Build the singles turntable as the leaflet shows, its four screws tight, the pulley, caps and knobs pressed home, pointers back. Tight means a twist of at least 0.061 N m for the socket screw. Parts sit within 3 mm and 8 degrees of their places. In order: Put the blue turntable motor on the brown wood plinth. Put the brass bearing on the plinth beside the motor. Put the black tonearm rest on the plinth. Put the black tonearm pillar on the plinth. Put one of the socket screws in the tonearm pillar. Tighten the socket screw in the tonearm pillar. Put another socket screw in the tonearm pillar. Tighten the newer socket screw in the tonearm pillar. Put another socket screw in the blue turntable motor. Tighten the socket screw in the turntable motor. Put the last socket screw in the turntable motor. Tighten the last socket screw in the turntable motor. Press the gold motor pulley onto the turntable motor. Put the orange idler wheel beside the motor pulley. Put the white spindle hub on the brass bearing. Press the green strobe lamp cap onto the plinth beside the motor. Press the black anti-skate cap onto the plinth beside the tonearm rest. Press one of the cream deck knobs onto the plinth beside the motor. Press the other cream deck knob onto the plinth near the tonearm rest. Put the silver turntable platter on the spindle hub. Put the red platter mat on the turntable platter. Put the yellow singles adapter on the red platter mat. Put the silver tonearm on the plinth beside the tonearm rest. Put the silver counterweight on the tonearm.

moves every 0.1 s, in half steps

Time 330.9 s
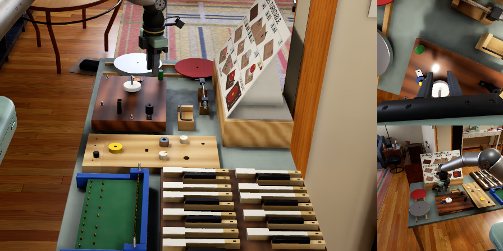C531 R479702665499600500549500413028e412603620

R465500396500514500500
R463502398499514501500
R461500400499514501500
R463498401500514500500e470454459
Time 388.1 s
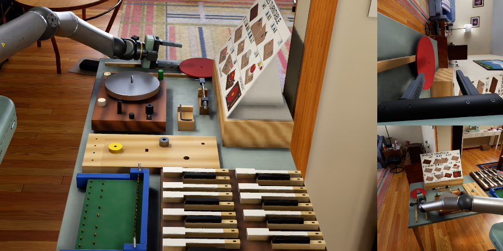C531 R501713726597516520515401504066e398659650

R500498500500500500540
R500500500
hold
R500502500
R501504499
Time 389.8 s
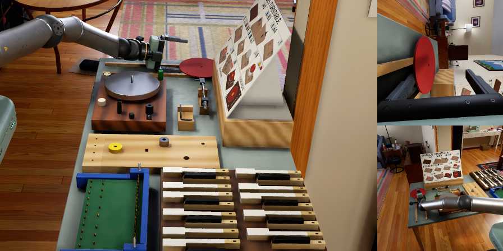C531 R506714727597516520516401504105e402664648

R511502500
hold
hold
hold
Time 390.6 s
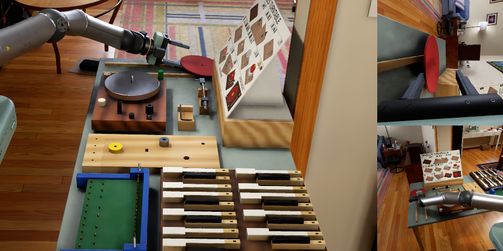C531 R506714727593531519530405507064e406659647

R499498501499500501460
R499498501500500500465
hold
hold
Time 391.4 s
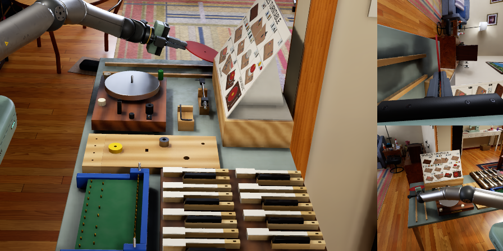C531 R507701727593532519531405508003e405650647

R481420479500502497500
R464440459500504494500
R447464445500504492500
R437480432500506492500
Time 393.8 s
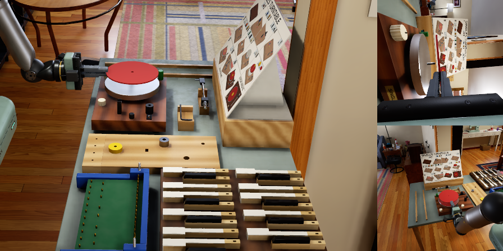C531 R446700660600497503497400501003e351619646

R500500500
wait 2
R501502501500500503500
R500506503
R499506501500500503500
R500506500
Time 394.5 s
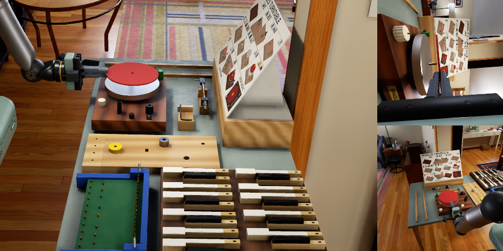C531 R445701660600499503499400501003e352619646

R501506499
R500506500
R499504501
R500504500
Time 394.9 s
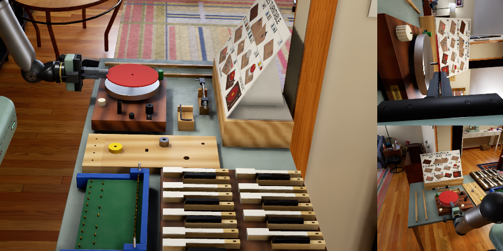C531 R446702660600500503500400501003e352620646

R499506499
R499506499
R500506500
R500506500
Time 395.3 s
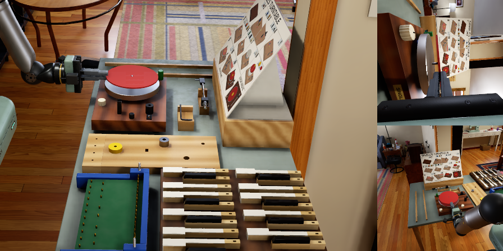C531 R445704660600500503500400501003e352621647

hold
hold
hold
R500502500499500501500
R501504499
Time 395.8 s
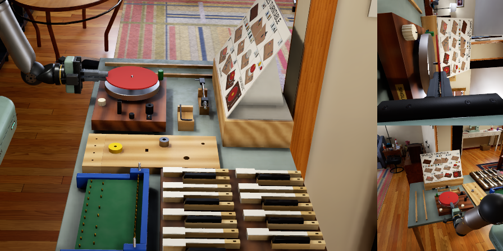C531 R445704660600501503501400502003e352621647

R501506499500500503500
R500508500501500504500
R501506501500500503500
R501504501499500501500
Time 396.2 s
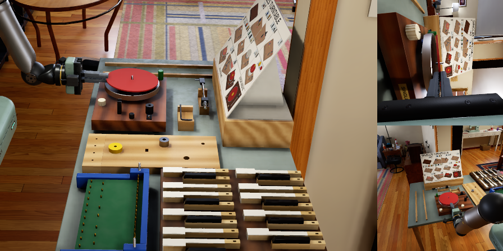C531 R446706660600503503503400502003e353621647

R500504500
hold
hold
hold
R501498499500500500515
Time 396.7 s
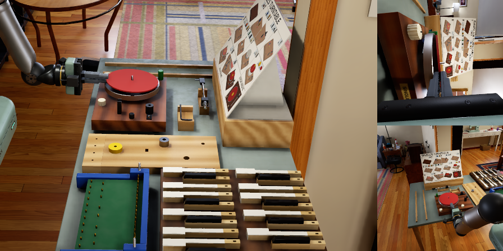C531 R446706660600503503503400502003e353621647

R501494499500500500507
hold
hold
R494500500
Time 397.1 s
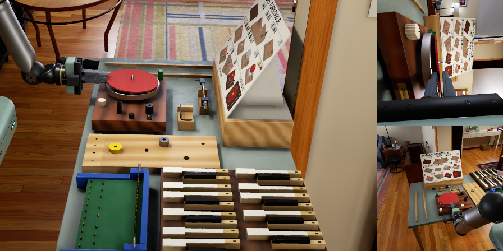C531 R446705660600503503503400502010e353620647

R489500500
R480500500
R477498497500500503500
R484488482494504509500
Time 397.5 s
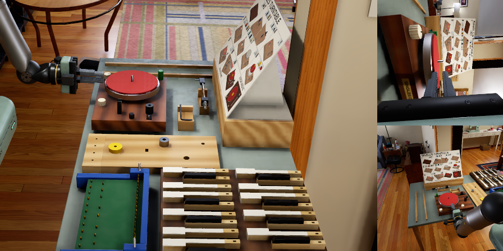C531 R442705659600504503504400502010e351619646

R498478459489510517500
R518486428483516534500
R531500404480520548500e562404440
R531512398486516562500e575396422
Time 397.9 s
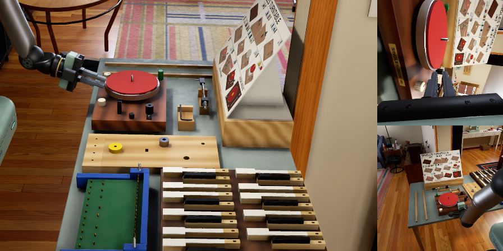C531 R446703642594533489534407513010e359602637

R522518407493510572500e583396402
R515522414500508576500
R508520424505504575500
R507514439509502562500
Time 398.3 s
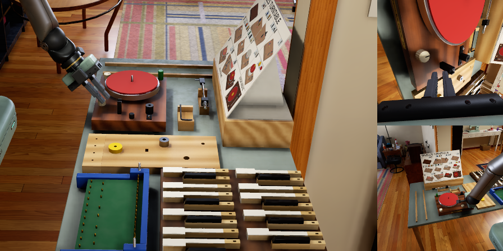C531 R449707624562577486579439510010e377582614

R507508456510500547500
R505508463509500540500
R507506459507500538500
R510506456507500535500e565488423
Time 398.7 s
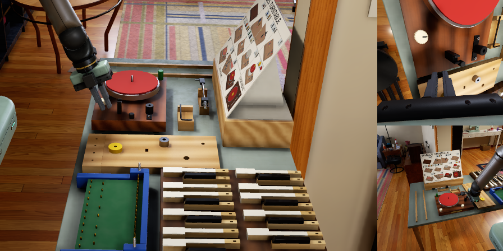C531 R450709615536593491593464506010e390576597

R510506453507498532500e558494428
R510506453506498531500e555500430
R512506448506500531500e553504432
R515508431507500532500e552506428
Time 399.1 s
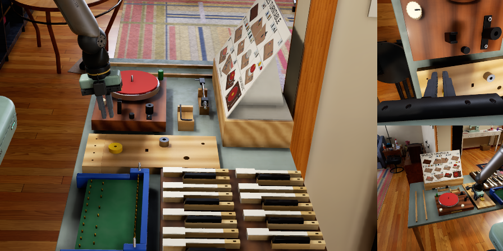C531 R453710605517598495598483505010e402576582

R521510411507500530500
R526516402507498521500
R526524408503498511500
R519526438500500506500
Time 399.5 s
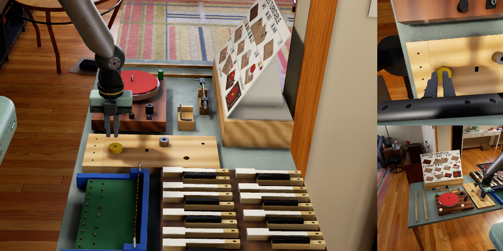C531 R458714586501600500600499505010e412579567

R511526472
R503520491
R501512499
hold
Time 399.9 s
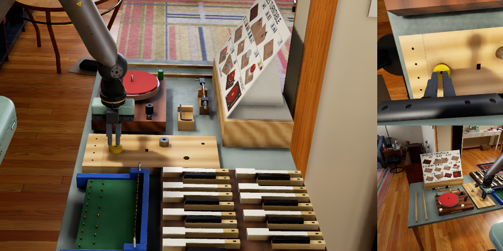C531 R459718582500600499600500505010e417581566

hold
hold
R500500500500500500540
hold
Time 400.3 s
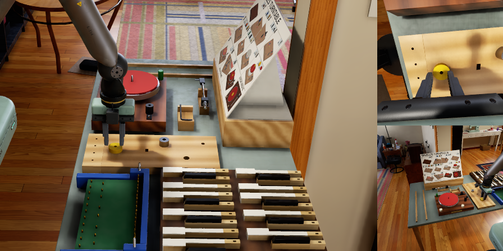C531 R459718582500600499600500505046e417581566

hold
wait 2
R501506496
R503514494
R503520497
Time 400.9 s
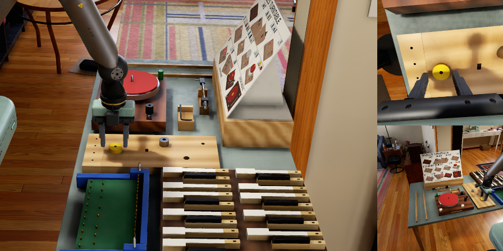C531 R460719582500600499600500505050e418582566

R503518500
R500514500
R500508500
R499504501
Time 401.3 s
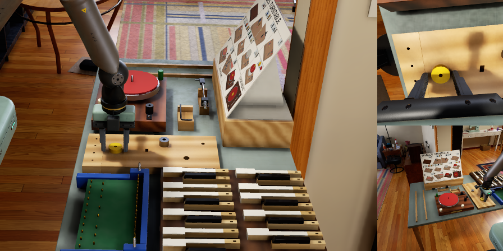C531 R460723581500600499600500505050e420584566

hold
R500502500
hold
hold
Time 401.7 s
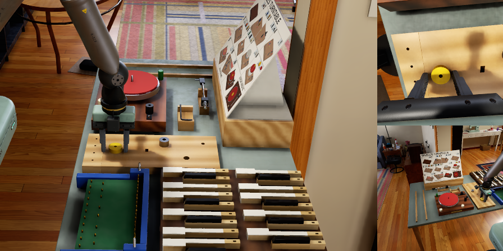C531 R460723582500600499600500505050e421584566

hold
R500500500500500500460
R500500500500500500460
R500500500500500500460
R500500500500500500490
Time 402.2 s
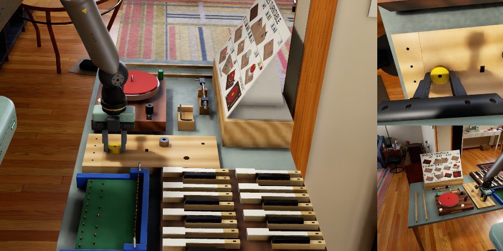C531 R460723582500600499600500505036e421584566

R500488503500500500490
R500464506500500500490
R502446524
R505440555
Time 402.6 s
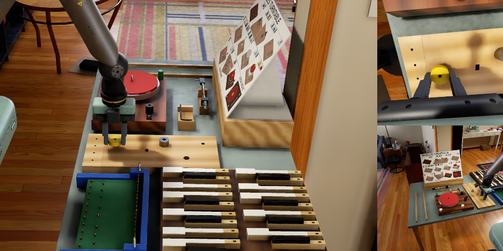C531 R460716584500600499600500505036e416581566

R506446582
R508458595
R509468599
R509474602
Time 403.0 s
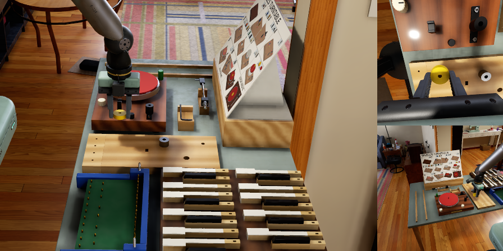C531 R461707601500600499600500505036e411579573

R506476602
R503478602
R502478603
R505478606
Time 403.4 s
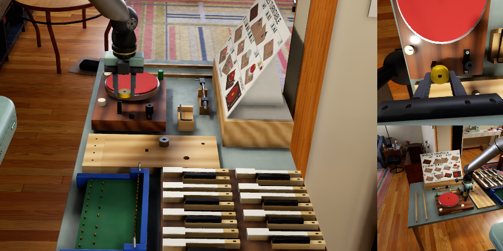C531 R462701626500600499600500505036e412581583

R506480607
R506482605
R506488602
R506496599
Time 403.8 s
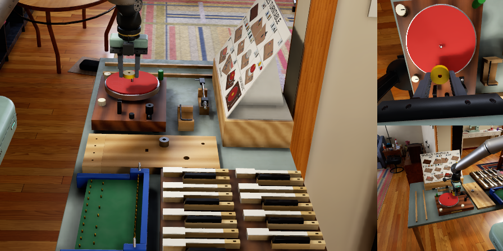C531 R464697649500600499600500505036e415587593

R506508576
R503518542
R502520516
R501514504
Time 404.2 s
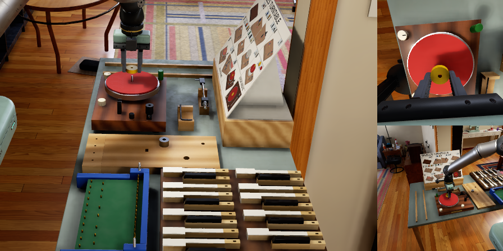C531 R464700661500600499600500505036e418593600

hold
R500502500
hold
hold
R500502494
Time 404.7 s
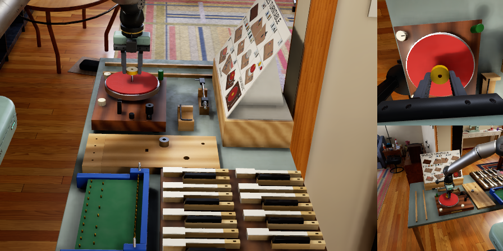C531 R464701661500600499600500505036e418593601

R500504492
R501506493
R500506497
R500506500
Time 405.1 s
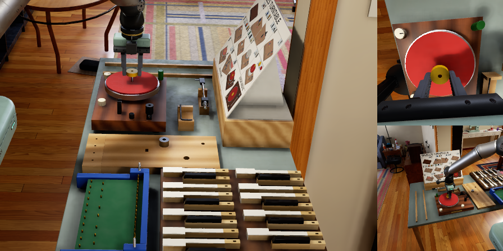C531 R465702659500600499600500505036e419593600

R499506501
hold
R500504500
R501506499
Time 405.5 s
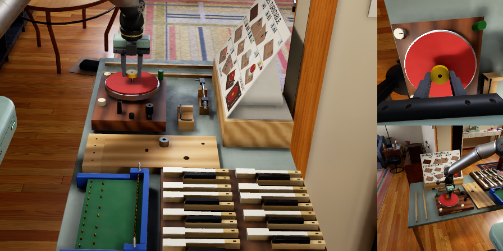C531 R464703660500600499600500505036e419593601

R500506500
R500504500
hold
hold
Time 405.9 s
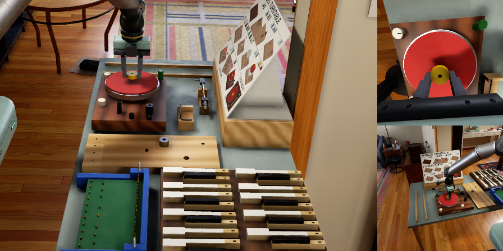C531 R465704660500600499600500505036e419594601

hold
R500510500
R500522500
R500524500
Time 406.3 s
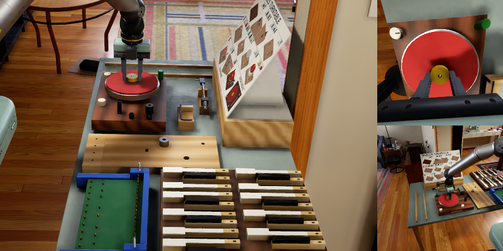C531 R465707660500600499600500505036e420595601

R500518500
hold
R499504499500500500500
hold
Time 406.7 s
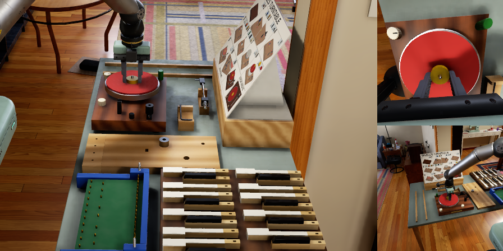C531 R465708660500600500600500505036e420595602

hold
R500504500500500500514
R500504500500500500510
hold
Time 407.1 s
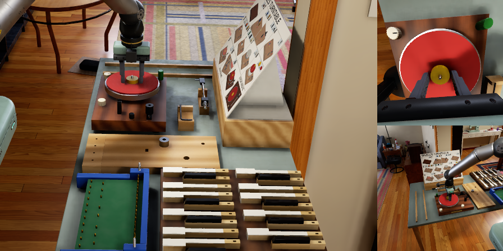C531 R465708660500600500600500505046e420595602

hold
R500490500
R501468501499502499500
R521458498500518494500
R555466493501540487500
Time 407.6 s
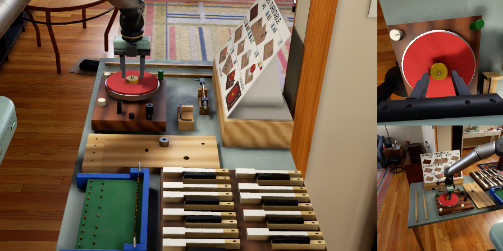C531 R466703659502600500600498499046e418593601

R582482488504558482500
R589494487508566477500e494508523
R588504485511568477500e496512527
R583508487514568477500
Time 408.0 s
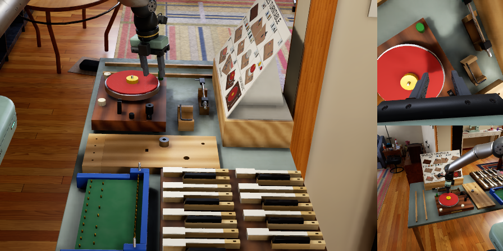C531 R485701657517598500587485453046e418595605

R585510488517566477500
R583512490520566477500
R585514488522566477500
R583514490525564477500
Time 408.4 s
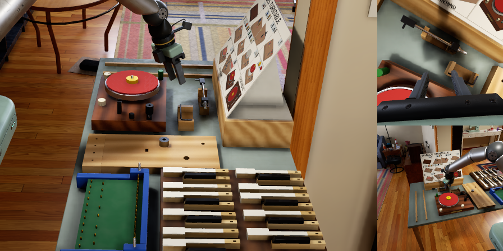C531 R503704654534594501550483415046e419601611

R583518490527560479500
R582528491527554481500
R565532491521542484500
R535530496514524489500
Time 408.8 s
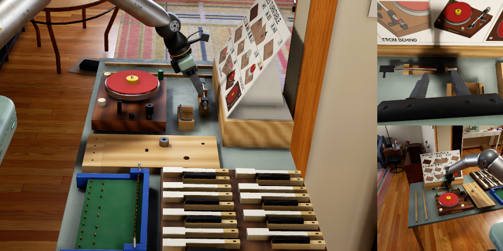C531 R520709652547588502510496401046e423610617

R511522500507510493500
R503514500501504499500
R500508500
hold
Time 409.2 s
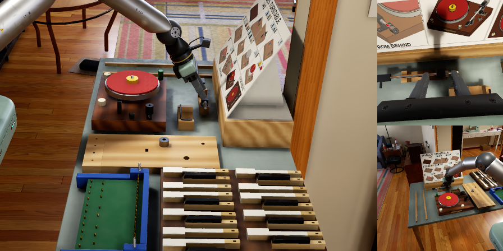C531 R522712652549587502505499400046e423613619

hold
hold
R500508500500500500489
R500516500500498500500
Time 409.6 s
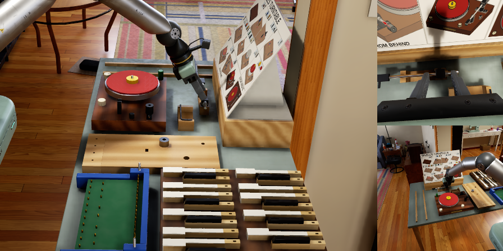C531 R522714652549587502505499400035e423613619

R500518500
R499514499
R499508501
R500504500
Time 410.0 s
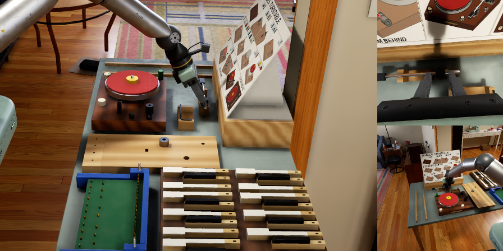C531 R522716652549587502506499400035e424615620

R500504500
hold
R500502500
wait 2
R500500500500500500465
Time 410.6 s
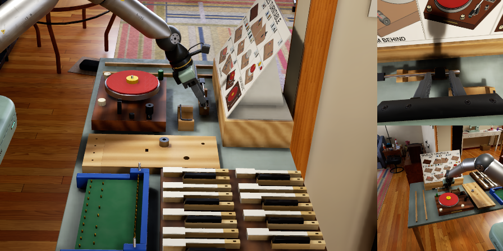C531 R522717652549587502506499400035e424615620

hold
hold
hold
R500488500
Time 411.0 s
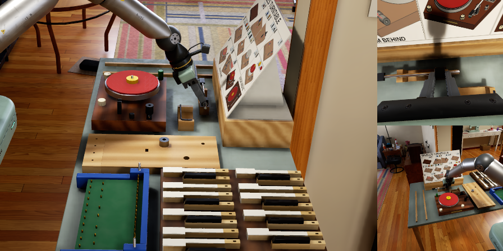C531 R522717652549587502506499400021e424615620

R501466501
R493444496500490503500
R477430486496474507500
R460438472493456513500
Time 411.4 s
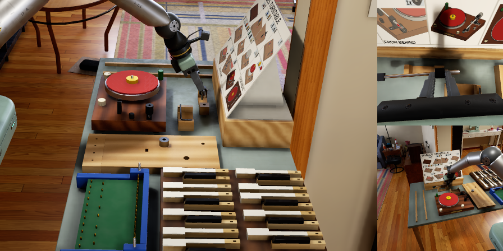C531 R518704650546589507520497402021e423606614

R445458462493440516500
R438472455496430516500
R436476457497426514500
R438480458500426511500
